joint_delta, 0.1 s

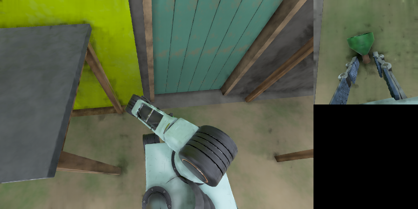R joints -41 114 -27 70 36 9 87, 423 -6 35, 11 -38 -92, -96 -29 0, 41. Torso joints 11. Base. Head -5 60. Camera -14 130 1130, 49 -4 -87, -8 -100 0

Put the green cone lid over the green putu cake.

R501513497484503500504500 B500500500 E500500
